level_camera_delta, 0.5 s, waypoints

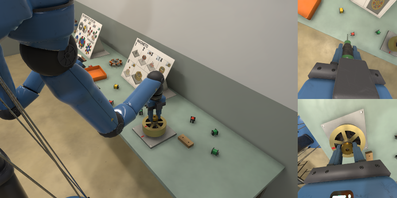R 33 731 852, 0 100 0, 87 0 49, 34. L -332 594 1028, 34 85 40, 77 0 -64, 30. Base. Camera 836, 0 59 81, 100 -1 0

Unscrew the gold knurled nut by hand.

R499500500500431500490 L500500500500500500470 B500500500
